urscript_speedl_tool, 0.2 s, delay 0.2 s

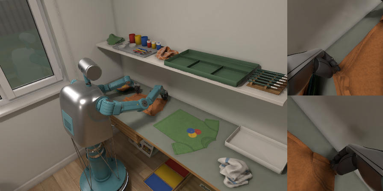R 113 1051 1608, 6 100 7, 58 -9 81, 0, tips 16 45 122, 21 55 125, 5 54 125. L -157 1048 1764, 0 100 0, -64 0 -77, 0, tips 13 -53 119, 21 -47 122, 2 -51 124. Base. Camera 1875, -5 52 85, 100 9 0

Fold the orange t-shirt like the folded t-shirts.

speedl(in_tool([-0.001, 0.000, -0.002, 0.00, 0.00, 0.00]), a=5) # right
rq_move(255) # right
set_thumb([0.000, 0.000, 0.000]) # right
set_index([0.000, 0.000, 0.000]) # right
set_middle([0.000, 0.000, 0.000]) # right
speedl(in_tool([-0.001, 0.000, -0.002, 0.00, 0.00, 0.00]), a=5) # left
rq_move(255) # left
set_thumb([0.000, 0.000, 0.000]) # left
set_index([0.000, 0.000, 0.000]) # left
set_middle([0.000, 0.000, 0.000]) # left
set_base([0.000, 0.000, 0.00])
